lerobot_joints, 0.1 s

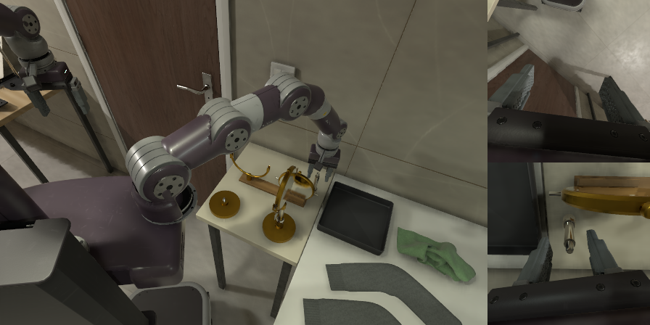R joints 63 75 -2 66 0 41 -41, 297 -651 106, 0 1 -100, 37 93 0, 50. L joints -19 -5 15 114 0 55 19, 338 92 419, 0 0 -100, 0 100 0, 94. Torso joints 836. Base. Camera -332 -322 891, 67 -7 -74, -10 -100 0
{"right_j1.pos": 62.9, "right_j2.pos": 75.0, "right_j3.pos": -1.7, "right_j4.pos": 65.7, "right_j5.pos": 0.0, "right_j6.pos": 41.4, "right_j7.pos": -41.0, "right_grip.pos": 54, "left_j1.pos": -18.9, "left_j2.pos": -4.8, "left_j3.pos": 15.4, "left_j4.pos": 113.9, "left_j5.pos": 0.1, "left_j6.pos": 55.5, "left_j7.pos": 18.9, "left_grip.pos": 100, "t1.pos": 835.9, "forward.pos": 0.0, "left.pos": 0.0, "turn_left.pos": 0.0}

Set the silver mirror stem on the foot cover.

{"right_j1.pos": 62.9, "right_j2.pos": 79.8, "right_j3.pos": -1.2, "right_j4.pos": 61.8, "right_j5.pos": 0.0, "right_j6.pos": 39.7, "right_j7.pos": -41.0, "right_grip.pos": 54, "left_j1.pos": -18.9, "left_j2.pos": -4.8, "left_j3.pos": 15.4, "left_j4.pos": 113.9, "left_j5.pos": 0.1, "left_j6.pos": 55.5, "left_j7.pos": 18.8, "left_grip.pos": 100, "t1.pos": 835.9, "forward.pos": 0.0, "left.pos": 0.0, "turn_left.pos": 0.0}
